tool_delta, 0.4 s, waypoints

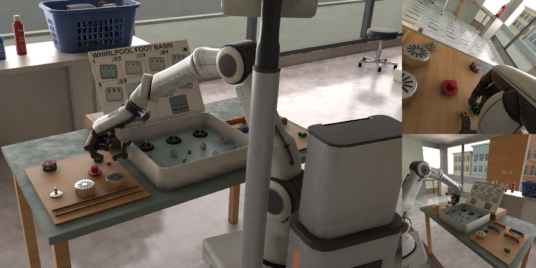R -303 736 1373, -8 100 -1, -99 -8 -10, 12, tips 24 42 155, 25 90 156, 9 61 106, -14 57 94, -31 56 84. Base. Camera 754, 1 42 91, 100 -2 0

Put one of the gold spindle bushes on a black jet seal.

R499498516500500500501t500500500i500500500m500500500r500500500l500500500
